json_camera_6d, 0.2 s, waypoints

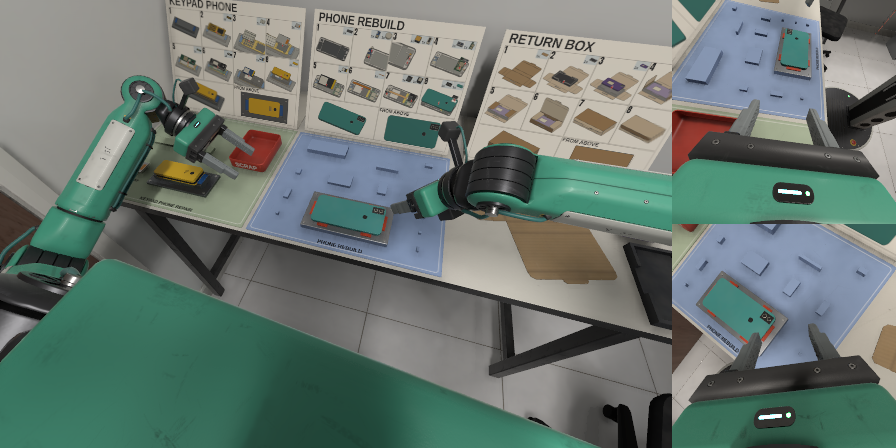R 155 -48 570, -29 5 96, 87 -41 28, 70. L -214 -141 634, 79 51 33, -27 78 -56, 70. Base. Camera 532, 0 -58 -81
{"right": {"position": [0.155, -0.048, 0.570], "rotation": [-0.406, -0.911, -0.072, 0.868, -0.408, 0.284], "gripper": 0.070}, "left": {"position": [-0.214, -0.141, 0.634], "rotation": [0.547, -0.350, -0.760, -0.272, 0.785, -0.557], "gripper": 0.070}, "base": [0.000, 0.000, 0.000]}

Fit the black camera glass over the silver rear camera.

{"right": {"position": [0.168, -0.048, 0.562], "rotation": [-0.505, -0.852, -0.136, 0.774, -0.517, 0.367], "gripper": 0.070}, "left": {"position": [-0.214, -0.141, 0.634], "rotation": [0.548, -0.349, -0.760, -0.272, 0.785, -0.556], "gripper": 0.070}, "base": [0.000, 0.000, 0.000]}
